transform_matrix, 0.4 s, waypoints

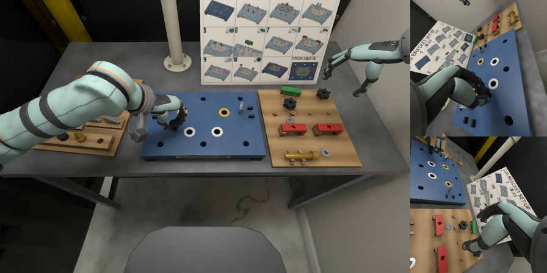R 481 -315 194, 0 -1 -100, 76 65 -1, 60, tips 13 3 104, 18 76 105, 3 76 105. L 435 82 97, 0 0 -100, -65 76 0, 20, tips 14 -23 104, 20 -55 105, 5 -55 105. Base. Head 0 50. Camera 157 0 509, 50 0 -87, 0 -100 0
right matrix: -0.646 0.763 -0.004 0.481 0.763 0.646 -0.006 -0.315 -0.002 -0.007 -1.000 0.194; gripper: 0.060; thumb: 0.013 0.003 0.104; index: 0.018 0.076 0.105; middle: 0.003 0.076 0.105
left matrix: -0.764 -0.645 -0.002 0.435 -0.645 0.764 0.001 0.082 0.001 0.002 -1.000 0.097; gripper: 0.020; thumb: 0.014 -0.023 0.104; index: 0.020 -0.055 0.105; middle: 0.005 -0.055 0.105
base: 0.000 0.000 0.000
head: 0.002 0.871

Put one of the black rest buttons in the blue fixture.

right matrix: -0.646 0.763 -0.004 0.481 0.763 0.646 -0.005 -0.316 -0.002 -0.006 -1.000 0.193; index: 0.017 0.076 0.105
left matrix: -0.708 -0.706 0.002 0.442 -0.706 0.708 -0.002 -0.021 0.000 -0.003 -1.000 0.092; gripper: 0.005; thumb: 0.015 -0.033 0.102; index: 0.019 -0.051 0.104; middle: 0.005 -0.051 0.104
